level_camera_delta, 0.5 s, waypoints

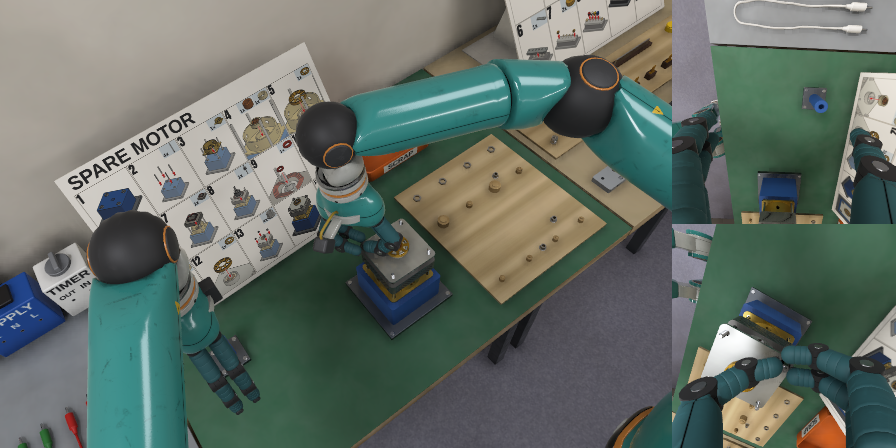R -31 650 398, 10 100 -1, -91 9 40, 1, tips 0 -10 130, 12 6 130, -12 9 131. L -217 607 237, 0 100 0, -57 1 82, 126, tips 0 76 146, 12 -74 147, -12 -74 147. Base. Camera 778, -9 82 56, 99 11 0

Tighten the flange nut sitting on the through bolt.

R499501501502524499499t500505496i500498498m500496497 L500500500500500500499t500500500i500500500m500500500
